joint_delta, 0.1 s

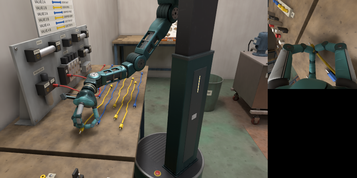R joints -91 40 49 79 -44 97, -76 652 838, -47 47 -75, 53 -53 -66, 9, tips 0 -6 134, 14 8 136, -14 8 137. Torso joints 610. Base. Camera -690 864 1290, 71 -56 -42, -62 -78 -2

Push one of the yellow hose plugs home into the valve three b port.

R501497513490497515491t500501500i491495493m509495493 B500500500
